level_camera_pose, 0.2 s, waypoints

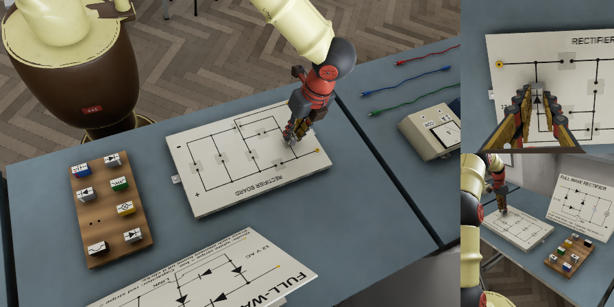R 237 667 421, -1 100 0, -92 0 -39, 19. Camera 743, 8 88 46, 100 -9 0
R559667355499600500408500461019

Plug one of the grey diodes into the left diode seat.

R559668355500600501408500460000
